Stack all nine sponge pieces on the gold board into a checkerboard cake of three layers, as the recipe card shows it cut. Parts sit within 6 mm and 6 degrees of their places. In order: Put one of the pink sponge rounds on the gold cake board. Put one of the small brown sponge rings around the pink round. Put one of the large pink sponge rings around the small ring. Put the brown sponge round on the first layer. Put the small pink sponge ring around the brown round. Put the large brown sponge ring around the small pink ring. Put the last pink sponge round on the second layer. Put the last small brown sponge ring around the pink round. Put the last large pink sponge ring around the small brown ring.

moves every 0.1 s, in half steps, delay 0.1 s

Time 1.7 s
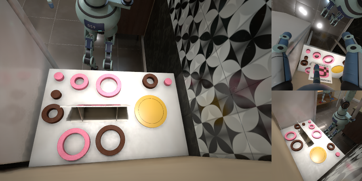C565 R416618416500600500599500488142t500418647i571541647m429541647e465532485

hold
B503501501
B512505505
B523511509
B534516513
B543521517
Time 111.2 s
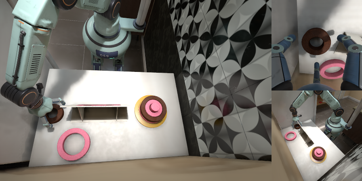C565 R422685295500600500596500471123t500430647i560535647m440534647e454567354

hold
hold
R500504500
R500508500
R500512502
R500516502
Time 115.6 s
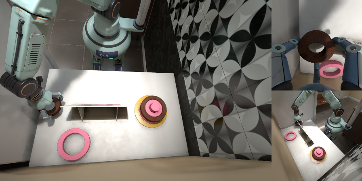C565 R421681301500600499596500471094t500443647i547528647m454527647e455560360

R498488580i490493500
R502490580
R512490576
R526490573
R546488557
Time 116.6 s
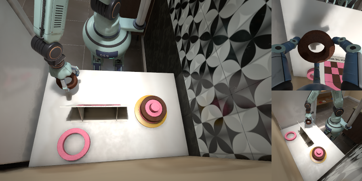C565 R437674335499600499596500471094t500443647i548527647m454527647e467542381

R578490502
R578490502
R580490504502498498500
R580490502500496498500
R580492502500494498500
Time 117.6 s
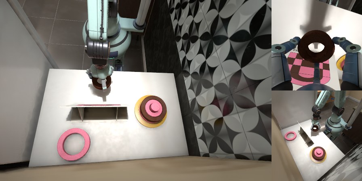C565 R484669336499600500598501478094t500443647i548527647m454527647e483537390

R580492502500490498500
R582490502500488498500
R582490502500488498500
R580490502502488498500
R578490502502488498500
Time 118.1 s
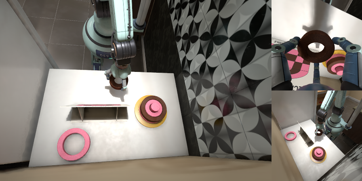C565 R506666337499600499599501488094t500442647i547527647m454526647e488537390

R578488500500488498500
R580490496500490498500
R578494490500490498500
R579494478500490498500
R575494468500492498500
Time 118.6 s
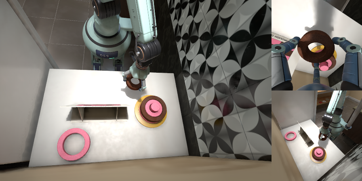C565 R528663336499600500600501498094t500442647i547527647m454526647e495539387

R569494456500494498500
R560494446500494500500
R550496435
R540496431500498498500
R534498435
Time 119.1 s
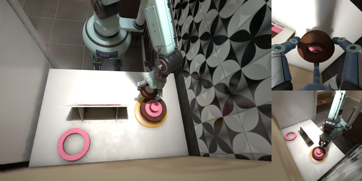C565 R546662323499600500600501504094t500442647i547527647m454526647e504546378

R534500437
R532508445
R525514455
R515522470
R506526486
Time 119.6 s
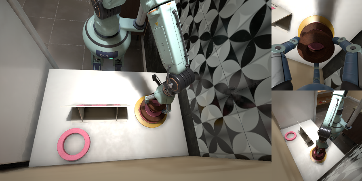C565 R554663307500600501600500505094t500442647i547527647m454526647e511556367

R502522496
R500514500
R500508502i490493500m511494499
hold
hold
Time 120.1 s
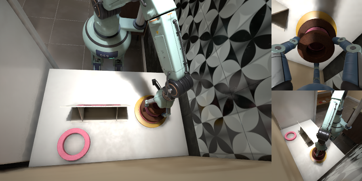C565 R555668305500600500600500505094t500442647i547527647m454526647e513559365

R500500500
R500504500
R500506502
R502508502
R502512500
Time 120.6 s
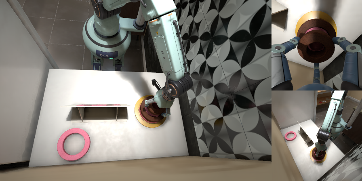C565 R555669305500600500600500505094t500442647i548527647m454526646e513559364

R500514498
R500514498
R500514500
R500516502
R498516502
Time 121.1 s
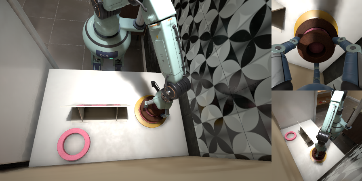C565 R555673305500600500600500505094t500442647i548527647m454526646e514561363

R500514500
R500512498
R502512500
R500510500
R500506500
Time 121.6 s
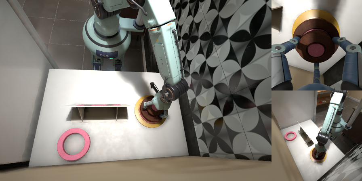C565 R556677305500600500600500505094t500442647i548527647m454526646e515562362

hold
R500502500
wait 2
Rt500507500i492494500m508494500
Rt500502500i497498500m503498500
Rt500499500i501501500m499501500
Rt500497500i503502500m497502500
Rt500495500i504502500m496502500
Rt500490500i510506500m488507500
Rt500493500i508505500m490506500
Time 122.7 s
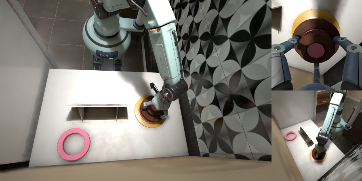C565 R555678305500600500600500505101t500439647i551529647m451528647e515563361

Rt500497500
Rm498501500
Rt500501500
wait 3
R500496500
R500490502
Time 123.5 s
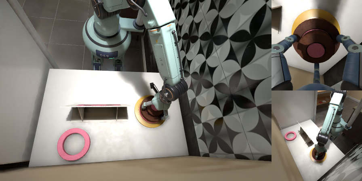C565 R555678305500600500600500505118t500433647i558533647m442534647e515563361

R500482500
R500474500t500498500i501501500m499501500
R500464498
R500458496500498500500t500497500i503502500m498502500
R501460480500496500500m498501500
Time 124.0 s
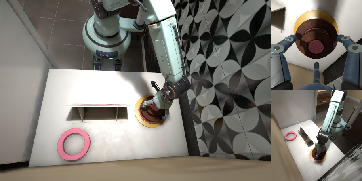C565 R555672305500600500600500505120t500432647i559534647m441534647e514560363

R499464460500492500500t500496500i503502500m497502500
R498476440500488500500
R496488430500484502500t500496500i503502500m496502500
R498498426500480502500
R498502426500478500500t500497500i504502500m496502500
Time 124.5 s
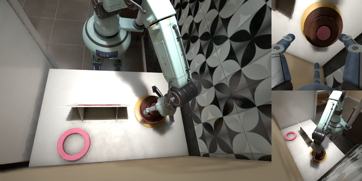C565 R555664293500600500599500514130t500427647i563537647m437537647e513564359

R498504426500476500500m498501500
R496504426498476500500t500496500i503502500m497502500
R490506428498476498500m498501500
R480506433498474498500t500496500i503502500m497502500
R462508447498474500500
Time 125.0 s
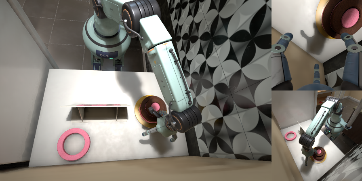C565 R554665274500600500594500534141t500422647i568539647m432539647e515581347

R445510460498476500500t500497499i503502499m497502499
R433510474500480500500i502501499
R424508484500482500500t500496498i503502498m497502498
R424506492498484500500t500497499
R426504496498488500500t500496498i504502498m496502498
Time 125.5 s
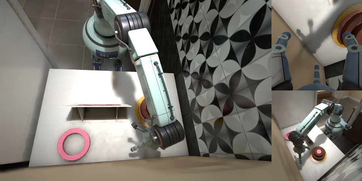C565 R538667263500600500583499555142t500417645i572542646m428542646e508585342

R428504496500494502500
R426508498t500496498i504502498m496502498
R426510496500500500500
R426510496
R426508496t500497498i503501498m497501498
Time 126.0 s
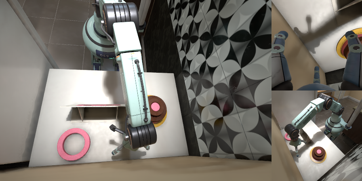C565 R518669262500600500580500560142t500411643i577544643m423544643e498580342

R426508496i503501498m497501498
R428508496t500497497i503502497m497502497
R428508494t500497498i503502497m497502497
R428506494t500496497i503502497m497502497
R428508496
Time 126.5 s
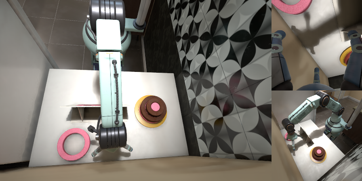C565 R497671261500600500580500560142t500407640i580546640m420546640e489578342

R426510496
R424510496
R424508496
R424508496
R426510496
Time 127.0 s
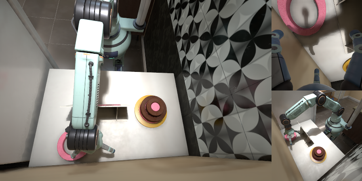C565 R477674260501600500580500560142t500404638i582548638m418547638e479580341

R430512496
R436516496
R444520496
R460528497
R472534497
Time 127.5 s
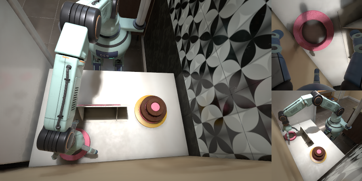C565 R460677259501600500580500560142t500404638i583548638m418548638e471584339

R484530498
R492526500
R496520500
R498514500
hold
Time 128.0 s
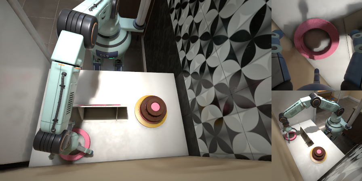C565 R454685258500600500580500560142t500404638i583548638m418548638e468589337

R500502502
hold
R500500500
hold
R500502500
R500506500
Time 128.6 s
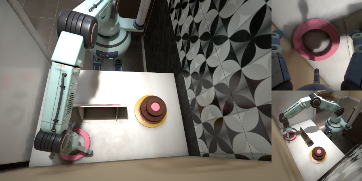C565 R454686258500600500580500560142t500404638i583548638m418548638e468589337

R500512500
R500516500
R500522502
R498524502
R498522500
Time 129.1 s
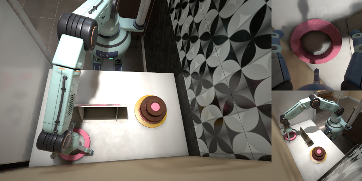C565 R454691259500600500580500560142t500404638i583548638m418548638e468591336

R498520500
R500514500
R500508500
hold
hold
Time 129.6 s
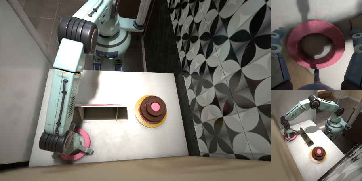C565 R454694259500600500580500560142t500404638i583548638m418548638e468593335

hold
Rt500505504i496498504m504498503
hold
Rt500505504i495497504
Rt500505503i493496505m503498503
Rt500505503i493496505m503498503
Rt500504502i493496504m504498503
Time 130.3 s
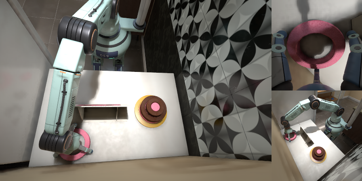C565 R454694259500600500580500560142t500410642i578545642m421546641e468593335

Rt500503502i492495502m505497504
Rt500503501m505497503
Rt500503502i501500500m506497503
Rt500499499i501500500m503498501
Rt500503501i493496503m506496503
Rt500507502i488493503m510493504
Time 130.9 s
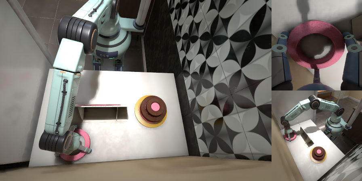C565 R454694259500600500580500560142t500415645i570540646m427542646e468593336

Rt500510504i486492504m513492505
Ri488493503
hold
Rt500509503
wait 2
R500496500
R500490500
R500480500i489492504m511492505
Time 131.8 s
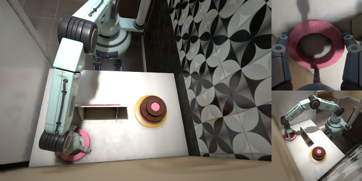C565 R454694259500600500580500560142t500416645i568539647m429541646e468593336

R502472502
R502462502
R504456502
R512450504
R524448505i489492503m510492504
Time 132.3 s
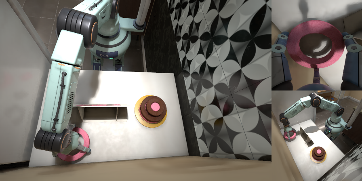C565 R455684259500600500580500560142t500416645i568538647m429540647e468588338

R542456503
R556464504
R566474506
R570482506
R570488504
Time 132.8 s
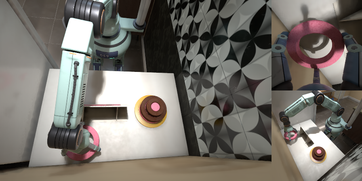C565 R469674260500600500580500560142t500415645i568538647m429540647e475580341

R568490502
R570490504
R570488506
R570488506
R568490504i490491503m509493503
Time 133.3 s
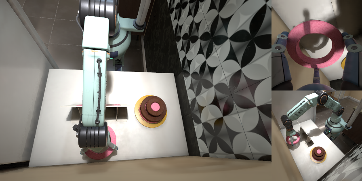C565 R486672261500600500580500560142t500415645i568538647m429540647e484577342

R568490504
R568490504
R568488504
R570488504
R570488504
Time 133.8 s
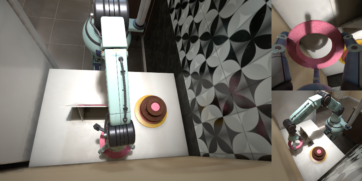C565 R505669262500600500580500560142t500415645i568538647m429540647e492577343

R566490504
R568490506t499511503m508493503
R570490506
R572490506
R570490506
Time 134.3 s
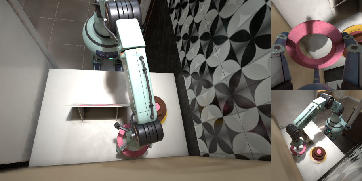C565 R526666264500600500580500560142t500416645i568538647m429539646e501578344

R568490504500502500500
R568490504500504500500
R568490508500508498500
R566488516500512498500
R559490532500516500500
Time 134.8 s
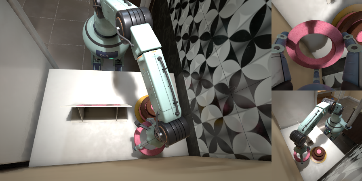C565 R543664265500600500582500557142t500416645i568538647m429539646e510583344

R553490546500520500500
R536492557500522500500
R520494565500522500500
R508496568500524498500t499511504i491491503m507494503
R502496568500524498500
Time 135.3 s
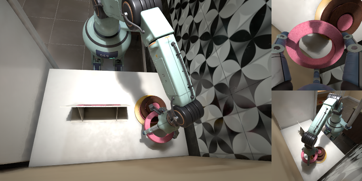C565 R555662278500600499591500541142t500416645i568538647m429539646e515575351

R500498570502524500500
R500500570502522500500
R500502568502522500500
R500502560502520500500
R500508552502518500500
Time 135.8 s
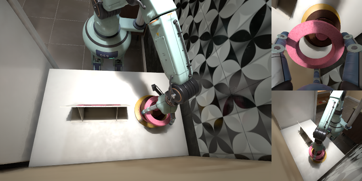C565 R555662298501600500599500517142t500416645i568537647m429539646e512561362

R501516540500516500500
R499524522500512500500
R500526508502508500500
R500522500
R500514498
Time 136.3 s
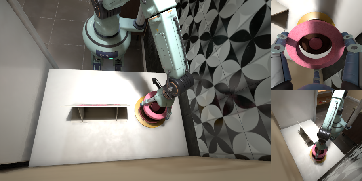C565 R555668306500600500600500505142t500416645i568537647m429539646e512558365

hold
Rt499511504i492490503
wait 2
R500502500
hold
R500506502
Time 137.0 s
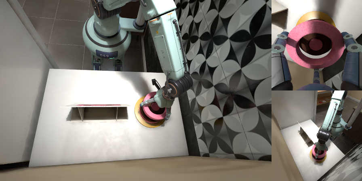C565 R555669305501600500600499505142t500416645i568537647m429539646e513559365

R502508504
R500510502
R500512500
R500514500
R500514500
